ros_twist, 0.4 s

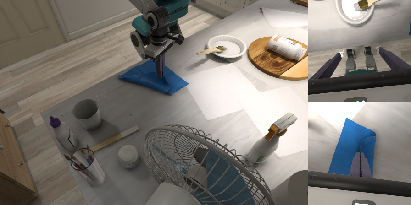R 529 -449 54, 0 1 -100, 28 -96 -1, 2. L 371 -40 223, 0 0 -100, 0 -100 0, 128. Camera 1054 -862 658, -52 37 -77, 61 79 -4

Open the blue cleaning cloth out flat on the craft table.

right_twist: {linear: {x: 0.082, y: -0.139, z: 0.068}, angular: {x: -0.17, y: -0.24, z: 0.00}}
right_gripper: {position: 0.005}
left_twist: {linear: {x: 0.000, y: 0.000, z: 0.000}, angular: {x: 0.00, y: 0.00, z: 0.00}}
left_gripper: {position: 0.128}
